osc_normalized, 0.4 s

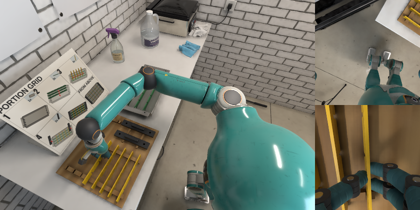R 584 -54 47, 9 -3 -100, 95 -29 9, 0, tips 0 -6 145, 12 8 146, -12 8 146. L 367 236 355, 0 0 -100, 19 -98 0, 126, tips 0 75 145, 12 -74 147, -12 -74 147. Base. Camera 332 183 730, 5 -62 -79, -99 -10 2

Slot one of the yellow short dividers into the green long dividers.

[0.003, 0.000, 0.208, 0.000, 0.000, 0.000, 1.00, 0.000, 0.000, 0.000, 0.000, 0.000, 0.000, 0.000, 0.000, 0.000, 0.000, 0.000, 0.000, 0.000, 0.000, 0.000, -1.00, 0.000, 0.000, 0.000, 0.000, 0.000, 0.000, 0.000, 0.000, 0.000, 0.000, 0.000, 0.000]
